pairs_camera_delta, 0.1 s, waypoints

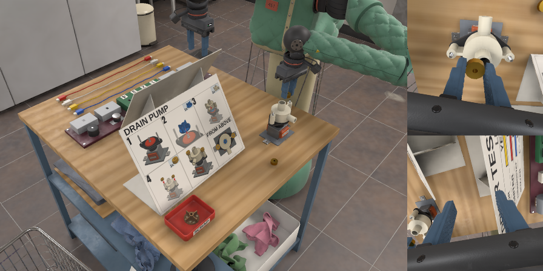R -20 -299 1287, 1 75 66, -71 -46 54, 55. L 301 -151 1332, 0 76 65, -80 39 -45, 25. Base. Camera 948, 0 -76 -65

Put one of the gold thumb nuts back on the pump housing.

R: position x=-1 y=+1 z=+0 rotation rx=+0.0 ry=-0.3 rz=-0.3 | L: position x=+17 y=-11 z=+27 rotation rx=+0.3 ry=-4.4 rz=-4.2 grip=-7 | base forward=+0 left=+0 turn_left=+0.1
